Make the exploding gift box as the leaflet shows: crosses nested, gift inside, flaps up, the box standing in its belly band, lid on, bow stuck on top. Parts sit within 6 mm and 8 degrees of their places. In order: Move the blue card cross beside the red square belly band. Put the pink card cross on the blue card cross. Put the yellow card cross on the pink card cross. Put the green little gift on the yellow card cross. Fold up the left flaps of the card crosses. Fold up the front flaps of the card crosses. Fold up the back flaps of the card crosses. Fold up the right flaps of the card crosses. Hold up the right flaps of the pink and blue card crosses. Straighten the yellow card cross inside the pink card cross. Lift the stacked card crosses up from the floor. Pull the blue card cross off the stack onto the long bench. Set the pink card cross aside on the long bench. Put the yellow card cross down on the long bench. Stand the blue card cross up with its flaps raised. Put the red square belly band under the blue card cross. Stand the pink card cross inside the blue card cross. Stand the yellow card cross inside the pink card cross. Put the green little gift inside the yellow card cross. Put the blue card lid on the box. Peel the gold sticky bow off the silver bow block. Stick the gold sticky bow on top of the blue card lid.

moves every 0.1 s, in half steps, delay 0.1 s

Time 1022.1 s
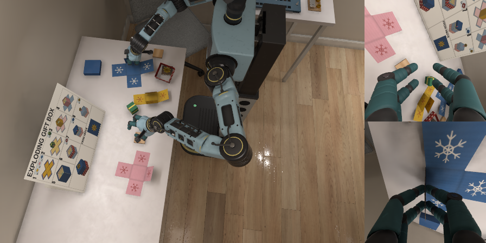C569 R437818464468591525510529405000t519495630i519506630m481506630r481495630e501760511 L454786351442579517438443554028t519522631i519478631m481479631r481522631e547713306

hold
hold
R502500502
hold
hold
R503500504498500500500 L501498506503498495500t500506500i500494500m500493500r500506500
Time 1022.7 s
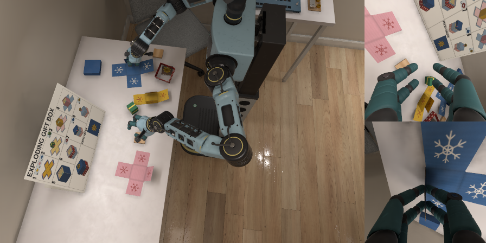C569 R437818463467590530510535407000t519495630i519506630m481506630r481495630e500760508 L454786351441579517438443554028t519522631i519478631m481479631r481522631e547713306

R503498504494500499500 L497500510507494491500
R501498506490500499500 L496500517514488482500
R501498508486500498500 L495500521517484477500
R499498510484500498500 L493498525521482473500
R502496512484500498500 L494500527521482473500
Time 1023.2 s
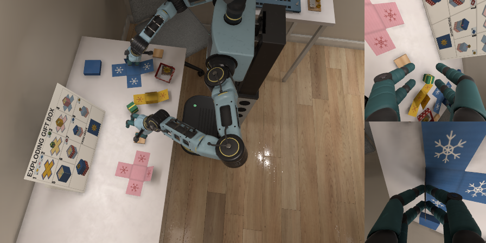C569 R437818464468591524510529405000t519495630i519506630m481506630r481495630e501760510 L453787354448583519429446546039t519528631i519472631m481472631r481528631e544714306

R502496512482500498500 L494500527522482471500
R502496512482500498500 L496500527522482471500
R502496512482500498500 L496498527522482471500
R501496510484500498500 L496498527523482473500
R502496512484500498500 L493500525523482473500
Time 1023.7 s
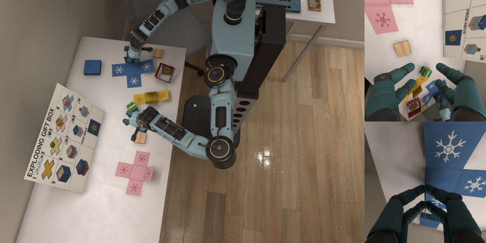C569 R437817465469594513511517402000t519495630i519506630m481506630r481495630e504760516 L451787359463589527414456527040t519528631i519472631m481472631r481528631e536718306

R501496510484500498500 L494500527523482473500
R502496512482500498500 L493500525522482471500
R502496512482500498500 L494500527520482471500
R500496512482500498500 L493500525520482471500
R501498510484500498500 L493500525521482473500
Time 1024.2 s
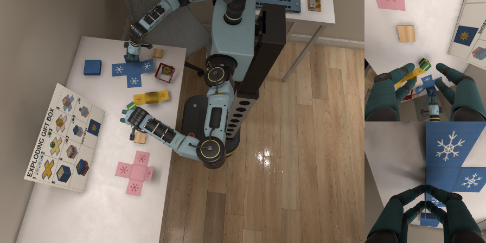C569 R437817467470595501511505401000t519495630i519506630m481506630r481495630e507761521 L450788364478590537404472510040t519528631i519472631m481472631r481528631e528721306

R499498510484500498500 L493500525523482473500
R501498510484500498500 L493500525523482473500
R499496510482500498500 L494502527523482473500
R502496512482502498500 L496502527522482471500
R502494512482502498500 L496502527522482471500
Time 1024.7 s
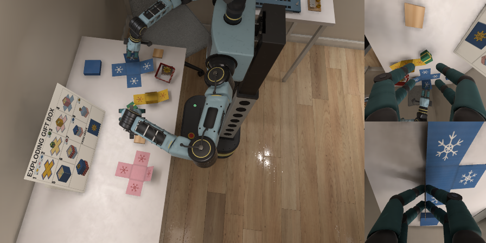C569 R437816469471595490511493401000t519495630i519506630m481506630r481495630e510761525 L448788369490586549401492494040t519528631i519472631m481472631r481528631e522724308

R502492512482502498500 L495502525522482471500
R502494512482502500500 L495500525521482473500
R502494512484502500500 L493500525521480473500
R502494512484502498500 L493500525521480473500
R501492510484502498500 L495502525523482473500
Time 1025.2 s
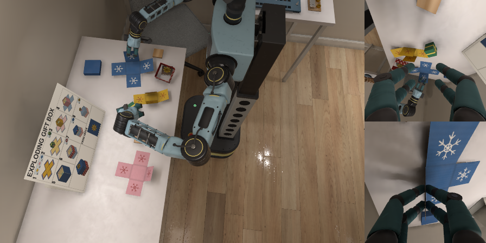C569 R437815471472594479509480402000t519495630i519506630m481506630r481495630e513761528 L447789374500579562403514482040t519528631i519472631m481472631r481528631e516727310

R501494510482502498500 L495502525523482473500
R501494510482502498500 L493504525522482471500
R503494510482502498500 L494504527522482471500
R503494510482502498500 L494506527522482471500
R503494510482502500500 L494506527523480473500
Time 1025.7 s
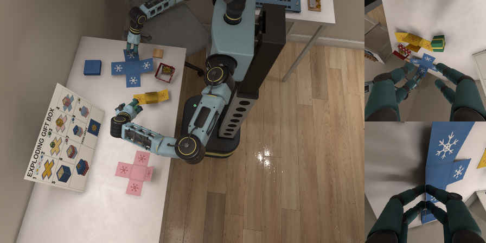C569 R437814472473591468507468405000t519495630i519506630m481506630r481495630e516762531 L446789380506567574411537474040t519528631i519472631m481472631r481528631e511730312

R503494510484502500500 L494506527521480473500
R501494510484502500500 L493506525521480473500
R501492510484502498500 L493506525523482473500
R501492508482502498500 L493508525523482473500e478516515
R501488506482502498500 L492510527522482471500
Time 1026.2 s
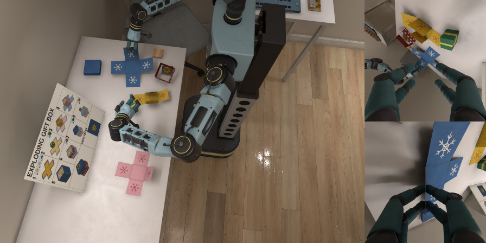C569 R437813474473586457506457410000t519495630i519506630m481506630r481495630e519762534 L444791385508553584424558470040t519528631i519472631m481472631r481528631e508734314

R503484504482502500500 L492510527520482471500
R504478501484504500500 L494510527520482471500e488530514
R506474497484506500500e508496513 L496508527523480473500
R505470495484506500500 L496508527523480473500e498542514
R505466493484508500500 L494508527523480473500
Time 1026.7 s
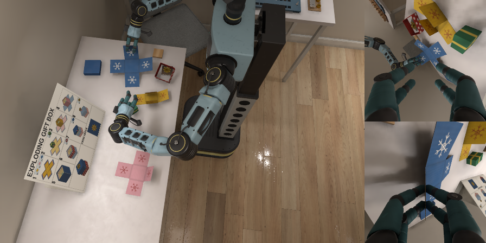C569 R437809474472581448503447415000t519495630i519506630m481506630r481495630e521762536 L442793391506538592443577472040t519528631i519472631m481472631r481528631e505738317

R505464493484508500500 L494510527522482471500e500546516
R503462494484508500500 L494510527522482471500
R503462494484506500500 L494508527523482473500e506546515
R501462494484506502500 L494508527523480473500
R501462494484506502500 L494510527523480473500e511546519
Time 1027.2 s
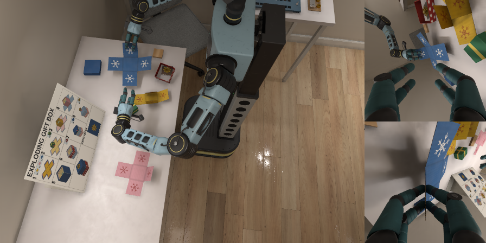C569 R437802472469575441499438422000t519495630i519506630m481506630r481495630e523761538 L440794397500523597463590479040t519528631i519472631m481472631r481528631e505746320

R503462492484508500500 L496510527522480471500
R503462492484508500500 L496510527522482471500e515546520
R505462491484508500500t500512494r500522486 L496510527520482471500
R505462491484506500500 L494510529521482473500e517550524
R505466493484506502500 L496508527519482475500
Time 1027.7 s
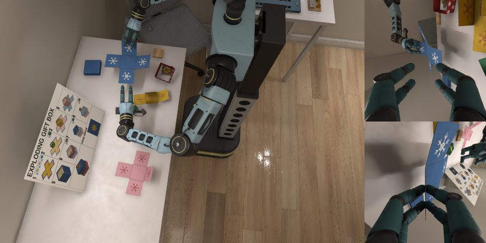C569 R437794470465568435495429429000t519495630i519506630m481506630r481495630e525761539 L439796402490508599485598490040t519528631i519472631m481472631r481528631e507755323

R505470493486506502500 L497506523517484477500e521544521
R503478495490504501500 L498504516514488482500
R501482496492502501500 L500504512511492488500
R502488498 L499502508507494493500
hold
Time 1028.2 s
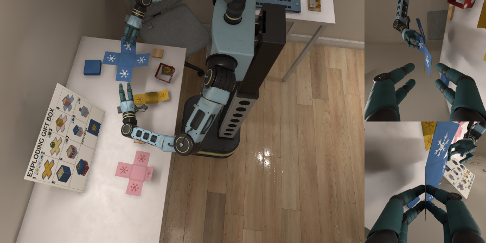C569 R438789469463562431493424435000t519495630i519506630m481506630r481495630e527761540 L438797406482500598499600500040t519528631i519472631m481472631r481528631e511762327

hold
hold
L501498510e501510508
L499498520
R502500500 L495498539e497524525
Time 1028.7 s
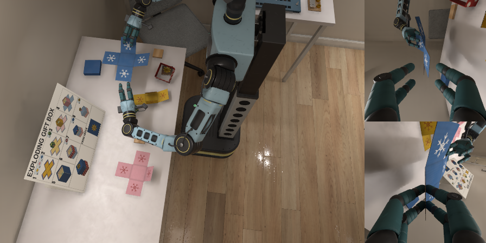C569 R438789469463561431493423436000t519495630i519506630m481506630r481495630e527761540 L437797407481499598500600501040t519528631i519472631m481472631r481528631e511763327

L493496551
L490498558e493532539
L490496560e494534543
L491496556
L493494549e497528537
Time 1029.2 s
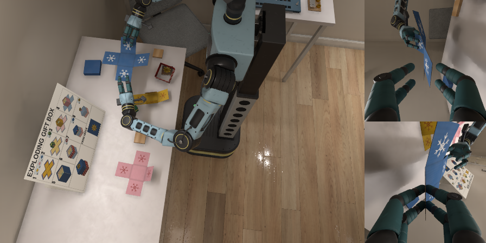C569 R438789469463561431493424436000t519495630i519506630m481506630r481495630e527761540 L435797418481499598500600501040t519528631i519472631m481472631r481528631e510769334

L495494537
L496494527e499518524
L498496516
hold
hold
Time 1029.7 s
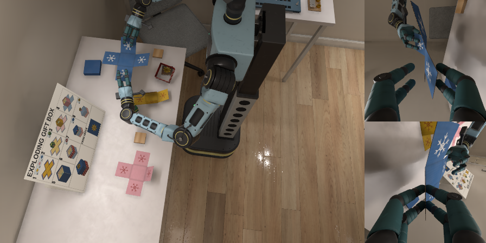C569 R438789469463561431493423436000t519495630i519506630m481506630r481495630e527761540 L434796425481499598500600501040t519528631i519472631m481472631r481528631e510773339

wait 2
Lt500495500i500505500m500504500r500495500
hold
Lt500495500m500504500r500495500
Lt500495500i500504500m500504500r500495500
Lt500495500i500504500m500504500r500495500
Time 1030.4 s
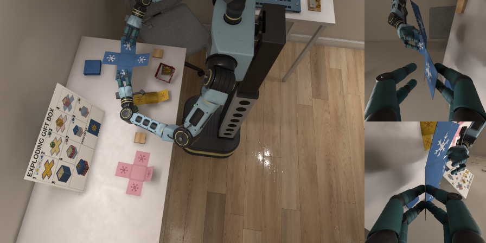C569 R438789469463561431493423436000t519495630i519506630m481506630r481495630e527761540 L434796425481499598500600501031t519523631i519476631m481475631r481524631e510773340

Lt500495500i500504500m500504500r500495500
Lt500495500i500504500m500504500r500495500
Lt500495500i500504500m500504500r500495500
Lt500495500i500504500m500504500r500495500
Lt500495500i500504500m500504500r500495500
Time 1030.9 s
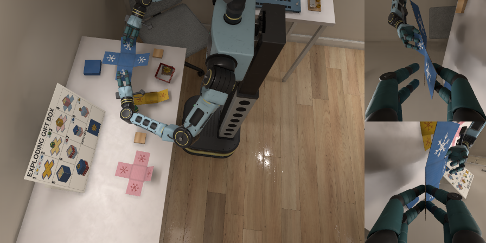C569 R438789469463561431493423436000t519495630i519506630m481506630r481495630e527761540 L434796425481499598500600501018t519516631i519482631m481481631r481517631e510773340

Lt500495500i500504500m500504500r500495500
Lt500495500i500504500m500504500r500495500
Lt500495500i500504500m500504500r500495500
Lt500495500i500504500m500504500r500495500
Li500504500m500504500r500495500
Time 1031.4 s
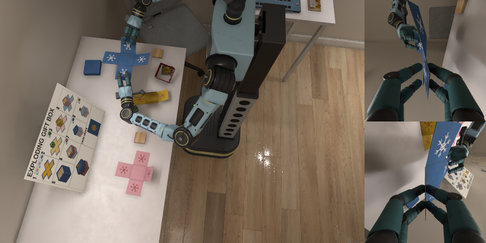C569 R438789469463561431493423436000t519495630i519506630m481506630r481495630e527761540 L434796425481499598500600501004t519508631i519487631m481486631r481510631e510773340

Li500502500m500499500r500496500
Lt500494497i500507497m500507497r500492496
Lt500489494i500516492m500515493r500485491
Lt500486492i500522488m500521489r500481488
Lm500519491r500483490
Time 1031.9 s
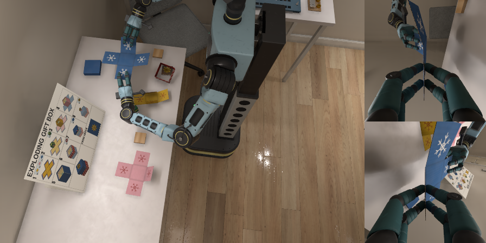C569 R438789469463561431493423436000t519495630i519506630m481506630r481495630e527761540 L434796425481499598500600501000t519503630i519491630m481491630r481504630e510773340

Lm500518491
hold
L502498500498500500500
L502496500494500501500
L502492500488500502500
L502488500478500503500
L504484499470500504500
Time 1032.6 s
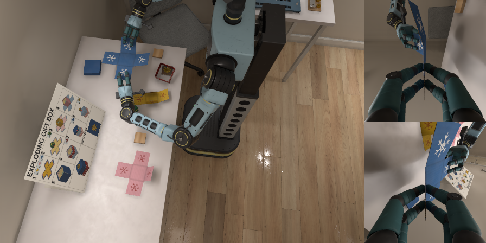C569 R438789469463561430493423436000t519495630i519506630m481506630r481495630e527761540 L434796425481502598499600498000t519503630i519491630m481492629r481503629e510773339

L504482499466500505500
L504482501464500505500
L502482502464500503500
R502498500500502500500 L503482504462500503500
L503482504462500503500
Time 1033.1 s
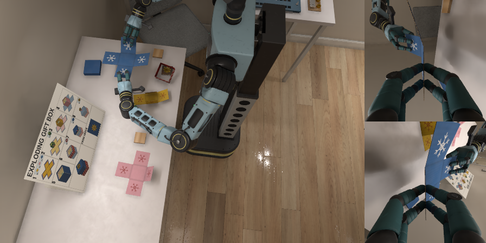C569 R438789469463561430493423436000t519495630i519506630m481506630r481495630e527761540 L434793425480523595497597476000t519503630i519491630m481492629r481503629e507764331

L503482504462500505500
Rt500512495m500477486 L503484506464502505500
L503484508464502505500
L503484508462500503500e462450499
L503484510462500503500
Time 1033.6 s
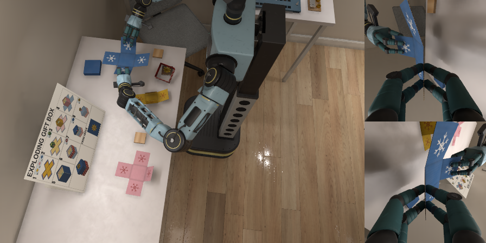C569 R438789469462562431493424436000t519494630i519506630m481506630r481495630e527761540 L434791426479546586494587452000t519503630i519491630m481492629r481503629e500753327

L503484510462500503500
L503484510462500503500
L504484512462500505500
L504486514462500505500
L502486514464500505500t500488494m500518490r500484491
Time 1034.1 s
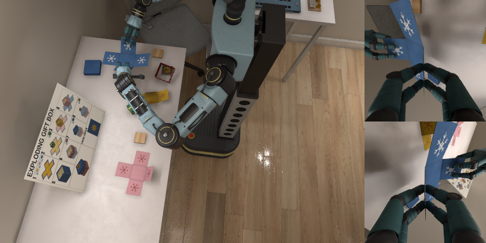C569 R438789469462562431493424436000t519494630i519506630m481506630r481495630e527761540 L434788427478567571492571430000t519503630i519491630m481492629r481503629e493745329

L502486514464500503500
L502486514464500503500
L504486516464500503500
L504488516464500505500
L504488516464500505500
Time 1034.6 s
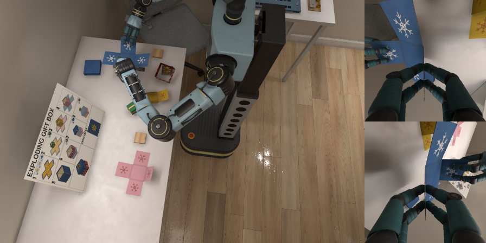C569 R438789469462562431493424436000t519494630i519506630m481506630r481495630e527761540 L434786430476582552490551415000t519503630i519491630m481492629r481503629e486742336

L504490516464498505500
L504490516464498505500e463474557
L504492516464498505500
L504492518464500505500
L506494517464500505500
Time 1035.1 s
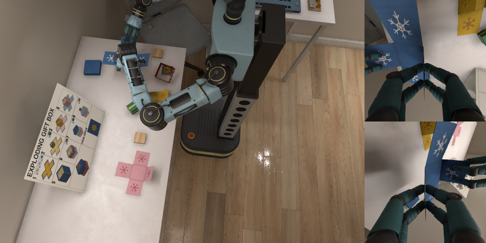C569 R438789469462561431493423436000t519494631i519506630m481506630r481495630e527761540 L434785433473591530489528405000t519503630i519492630m481492629r481503629e478738346

L504494518464500505500
L504494516464500503500
L504496518464500503500
L502496518464500505500
L504498518464500505500
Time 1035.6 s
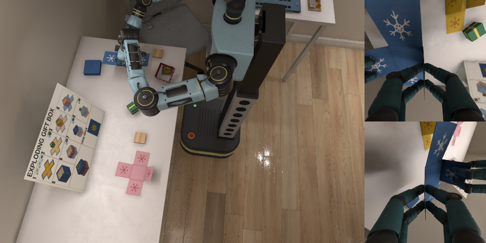C569 R438789469462561431493423436000t519494631i519505630m481506630r481495630e527761540 L435784436471595506489503401000t519503630i519491630m481492629r481503630e473733360

L504498518464500505500
L504500516466500505500
L504500516466500505500
L506500513468500504500
L506500511472500504500
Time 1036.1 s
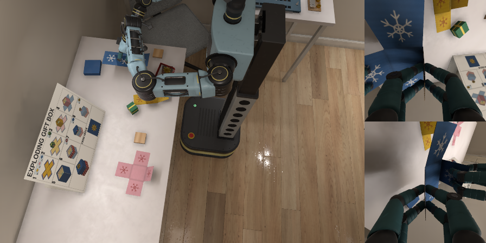C569 R438789469462561431493423436000t519494631i519506630m481506630r481495630e527761540 L435784439468593483489478403000t519503630i519491630m481492629r481503630e471730375

Rt500513493i500479487 L505500509478500503500
L505500505486500502500
L502498502492500501500
L502498500
hold
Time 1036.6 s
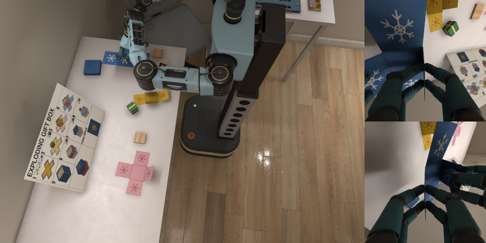C569 R438789469462561431493423436000t519494630i519506630m481506630r481495630e527761540 L435784441466589469490464407000t519503630i519491630m481492629r481504630e472729384

hold
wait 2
L503500495
L503500494r500485492
hold
hold
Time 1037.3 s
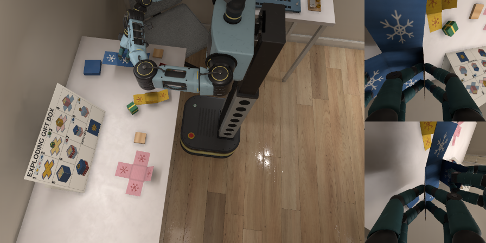C569 R438789469462561431493423436000t519494630i519506630m481506630r481495630e527761540 L436784441466589468490463408000t519503630i519491630m481492629r481504630e472729385

hold
L501500494508500499500
L501498490516500498500
L500498484526500498500
L499496478536500497500e496504424
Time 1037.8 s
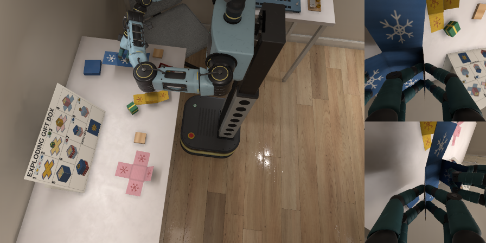C569 R438789469462561431493423436000t519494630i519506630m481506630r481495630e527761540 L435784440467590473490468406000t519503630i519491630m481492629r481504630e471730382

L498496474540500497500
L500496474544500494500
L500498474544500494500
L501500476546500494500
L498502474544500496500
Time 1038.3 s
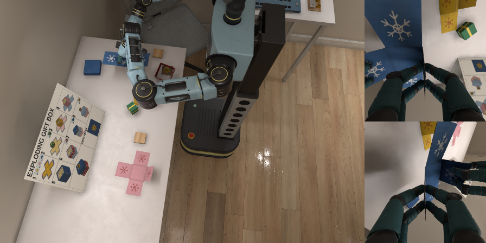C569 R438789469462561431493423436000t519494630i519506630m481506630r481495630e527761540 L435784436470595500489496401000t519503630i519491630m481492629r481504630e472732365

L499502476544500496500
L499504476544500496500
L501506476544502494500
L501508478546502494500
L499508478546500494500
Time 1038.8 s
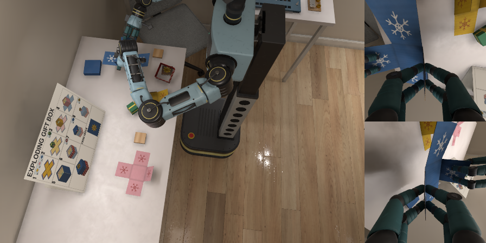C569 R438789469462561431493423436000t519494630i519505630m481506630r481495630e527761540 L435785432473592529489527404000t519503630i519492630m481492629r481504630e477737348

L499510480546500496500
L499510478544500496500
L499512480544500496500
L499512480544500496500
L500514484540500497500
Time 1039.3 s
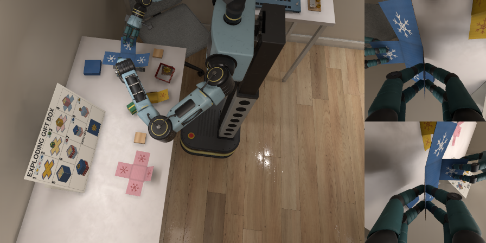C569 R438789469462561431493423436000t519494630i519505630m481506630r481495630e527761540 L434787429476579557491556418000t519503630i519492630m481493629r481504630e487742335

L500512486536500497500e532512471
L501510490528500496500
L501508492520500497500
L501504496512500498500
hold
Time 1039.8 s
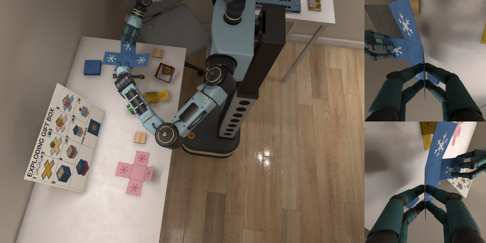C569 R438789469462561431493423436000t519494630i519505630m481506630r481495630e527761540 L434789427478565572492573432000t519503630i519492630m481493629r481504630e493745329

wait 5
L502498502
hold
hold
hold
Rt500507497i500489495m500488494r500512494
Rt500501500i500500499m500501500r500501500
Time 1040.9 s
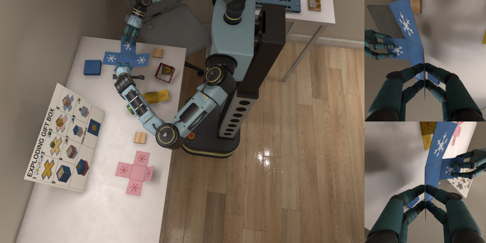C569 R438789469462562431493424436000t519494630i519506630m481506630r481495630e527761540 L434789427478564573492574433000t519503630i519492630m481493629r481504630e494746328

Rt500498500i500502500m500502500r500498500 Lr500484491
Rt500496500i500504500m500504500r500496500
Rt500489500i500510500m500510500r500489500
Rt500483500i500516500m500516500r500484500
Rt500488500i500512500m500512500r500487500
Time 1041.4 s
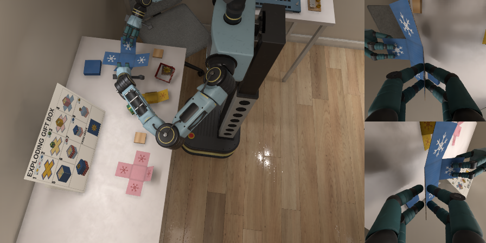C569 R438789469462561431493423436010t519486631i519513630m481513631r481488631e527761540 L434789427478564573492574433000t519503630i519492630m481493629r481504630e494746328

Rm500507500r500492500
hold
Ri500501500
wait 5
R504498497
hold
Lm500516492
hold
